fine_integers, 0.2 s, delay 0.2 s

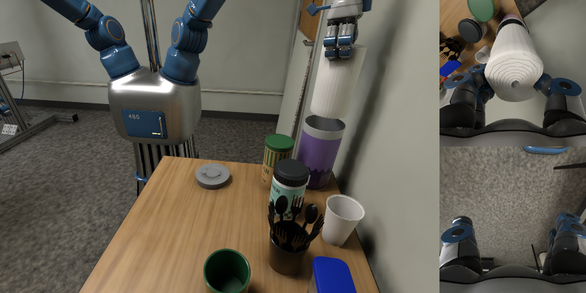R 514 -298 246, 0 0 -100, 0 100 0, 115, tips 0 -72 116, 15 70 117, -15 70 117. L 369 641 403, 9 15 -98, -86 50 0, 47, tips 0 36 116, 15 -35 118, -14 -32 118. Camera 996 445 507, -83 -13 -54, -15 99 0
51370,-29821,24619,3,-31407,7,11460,0,-7162,11576,1531,7044,11744,-1531,7044,11744,36894,64129,40305,-14902,25902,1291,4720,0,3639,11619,1481,-3461,11826,-1446,-3222,11768

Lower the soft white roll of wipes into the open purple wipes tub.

51379,-29868,24599,2,-31412,1,11460,0,-7162,11576,1532,7043,11744,-1532,7043,11744,36763,64251,40452,-14905,25897,1329,3248,0,2913,11424,1516,-2743,11642,-1478,-2649,11587
